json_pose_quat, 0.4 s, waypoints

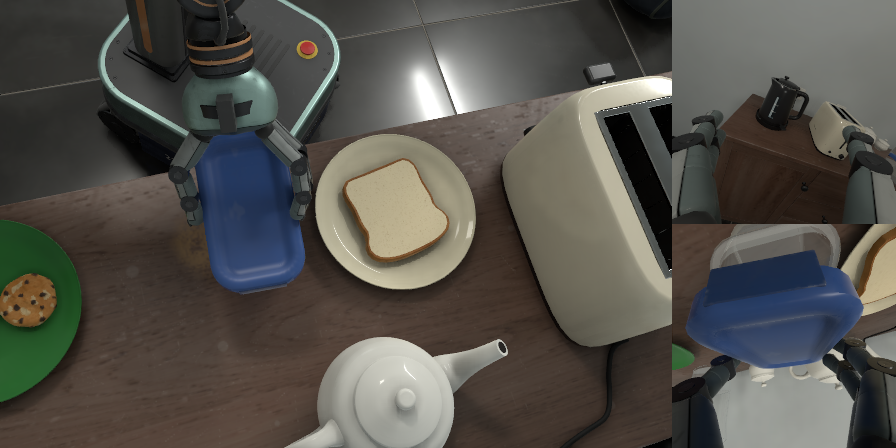R 327 -488 101, 48 -48 -73, 81 57 17, 91, tips 0 -54 146, 12 56 147, -12 52 147. L 631 265 253, 70 -71 -12, -64 -69 34, 126, tips 0 75 145, 12 -74 147, -12 -74 147. Camera 435 -712 777, -2 35 -94, 87 47 16
{"right": {"position": [0.327, -0.488, 0.101], "rotation": [0.352, 0.455, 0.812, -0.095], "gripper": 0.091, "thumb": [0.000, -0.054, 0.146], "index": [0.012, 0.056, 0.147], "middle": [-0.012, 0.052, 0.147]}, "left": {"position": [0.631, 0.265, 0.253], "rotation": [0.359, 0.730, -0.164, 0.558], "gripper": 0.126, "thumb": [0.000, 0.075, 0.145], "index": [0.012, -0.074, 0.147], "middle": [-0.012, -0.074, 0.147]}}

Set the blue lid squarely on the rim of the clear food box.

{"right": {"position": [0.329, -0.483, 0.086], "rotation": [0.353, 0.457, 0.812, -0.092], "gripper": 0.075, "thumb": [0.000, -0.048, 0.146], "index": [0.012, 0.049, 0.147], "middle": [-0.012, 0.049, 0.147]}}
